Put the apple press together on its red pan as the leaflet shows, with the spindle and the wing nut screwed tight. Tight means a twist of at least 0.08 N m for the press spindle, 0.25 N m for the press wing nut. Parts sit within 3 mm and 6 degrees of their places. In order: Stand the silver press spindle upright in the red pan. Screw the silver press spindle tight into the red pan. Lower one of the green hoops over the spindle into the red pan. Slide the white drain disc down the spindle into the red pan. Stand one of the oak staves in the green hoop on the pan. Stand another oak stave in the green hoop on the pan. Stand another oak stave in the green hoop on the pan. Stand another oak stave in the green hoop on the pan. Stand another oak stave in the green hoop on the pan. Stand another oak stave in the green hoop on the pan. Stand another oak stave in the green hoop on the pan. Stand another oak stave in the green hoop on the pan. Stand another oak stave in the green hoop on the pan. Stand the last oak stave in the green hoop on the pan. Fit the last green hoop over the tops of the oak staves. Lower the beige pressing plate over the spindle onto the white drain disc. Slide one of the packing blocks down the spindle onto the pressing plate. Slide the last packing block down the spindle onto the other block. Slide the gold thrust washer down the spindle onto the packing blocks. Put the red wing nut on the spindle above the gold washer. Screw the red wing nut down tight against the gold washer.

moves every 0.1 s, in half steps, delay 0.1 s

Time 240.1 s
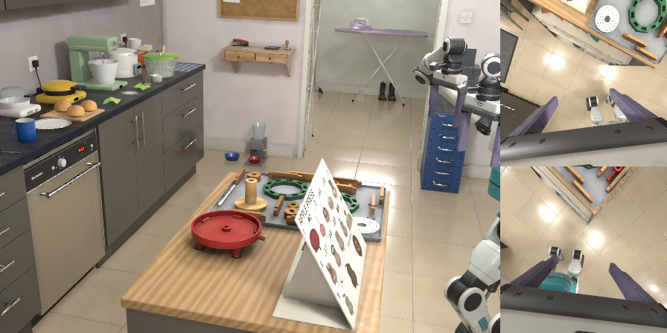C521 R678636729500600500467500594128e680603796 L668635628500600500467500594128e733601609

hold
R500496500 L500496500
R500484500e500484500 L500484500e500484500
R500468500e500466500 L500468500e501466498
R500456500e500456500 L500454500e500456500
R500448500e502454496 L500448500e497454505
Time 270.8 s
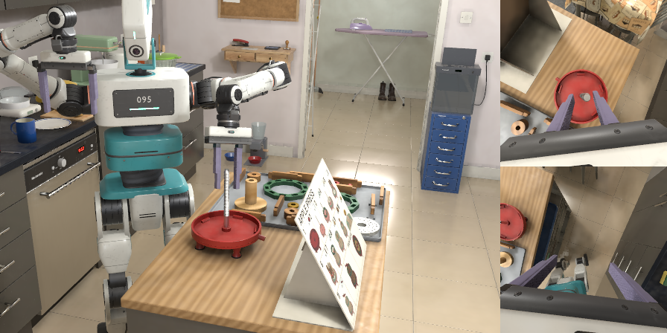C521 R372609641500600500400500508128e309572667 L486656617500597475415487450046e519590699

L500480500536406510500
L500486500525406504500
L500490500515404501500
L502496501506404501500
L503500499500404500500e492486502
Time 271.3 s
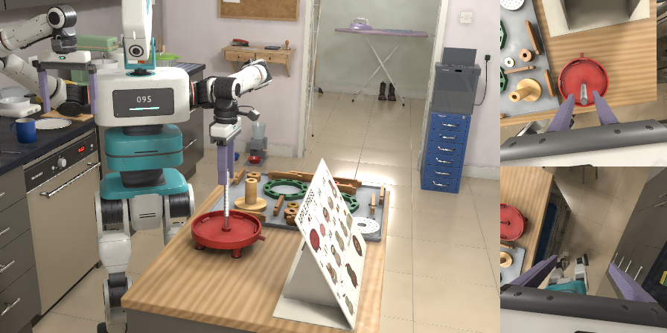C521 R372609641500600500400500508128e309572667 L486651617500600501488501401046e506588689

L503500499498404499500
L500498500498404499500
L500500500500404500500
L501500498500406500500
L501500498500406500500
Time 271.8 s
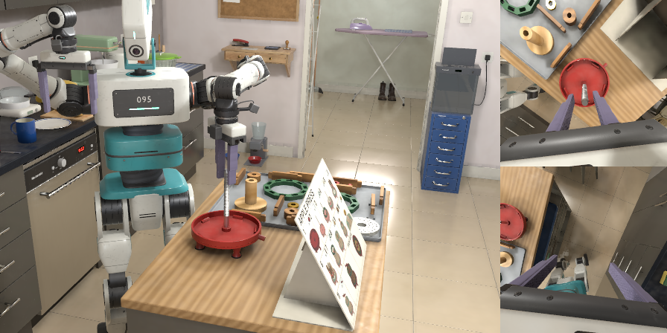C521 R372609641500600500400500508128e309572667 L486651617500600501564500423046e505586690

L500500500498404499500e491482504
L500500500498404499500
L500500500500404500500
L500500500500404500500e498498499
L500500500500404500500
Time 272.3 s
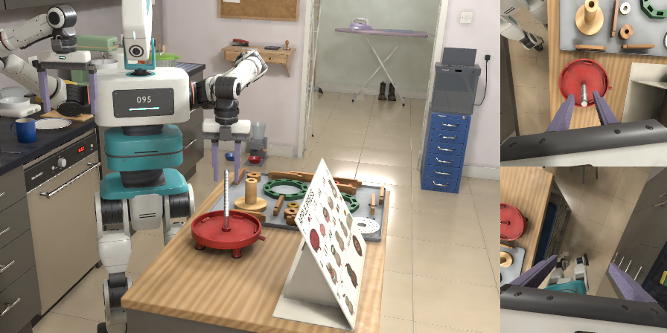C521 R372609641500600500400500508128e309572667 L486652617500600500600500503046e503582690

L500500500500404500500
L500500500500404500500e503502499
L500500500500404500500
L502502501500406500500e502500501
L500500500501406498500e500504500
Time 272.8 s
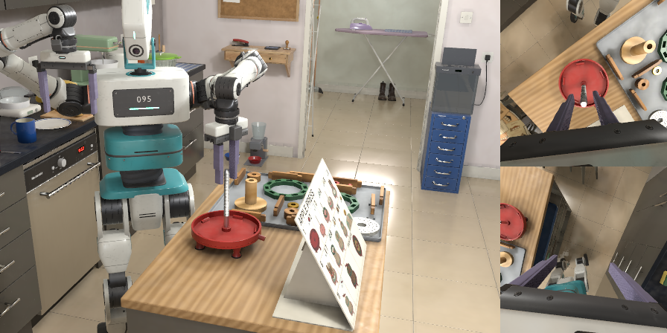C521 R372609641500600500400500508128e309572667 L486652617500600500552500585046e503582690

L500498500500404500478
L500500500500404500500e500500500
L500500500500416500500
L500500500500452500500
hold
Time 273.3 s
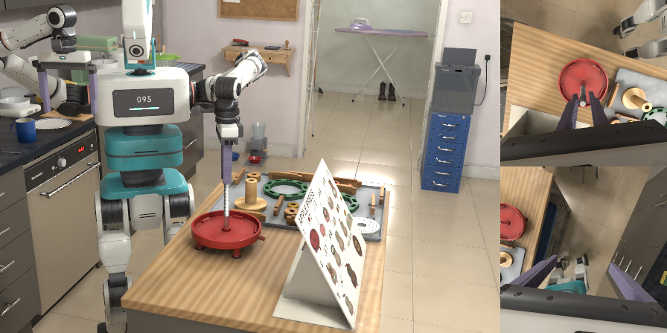C521 R372609641500600500400500508128e309572667 L486652617500600500477500597024e503582690

hold
hold
hold
L501500498
L501500498500500500476
L499500497
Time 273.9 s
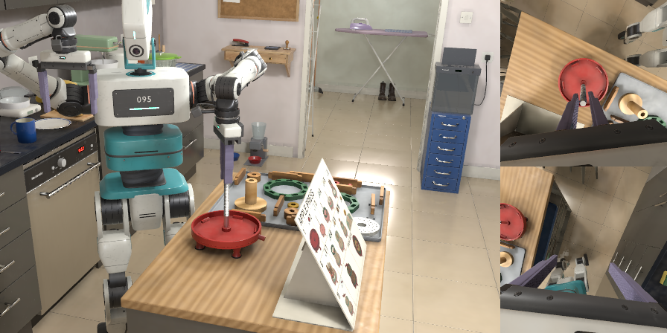C521 R372609641500600500400500508128e309572667 L486651617500600500471500596024e503582690

hold
L500500500
hold
hold
L500500500500508500500
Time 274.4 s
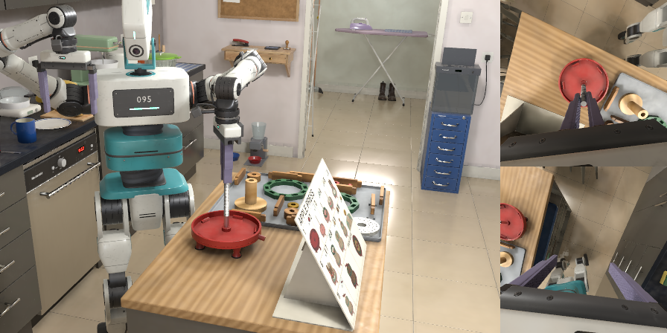C521 R372609641500600500400500508128e309572667 L486651617500600500471500596015e502582690

L500500500500548500500
L500500500500592500500
L500500500500614500500
L500500500500618500500
L500500500500618500500
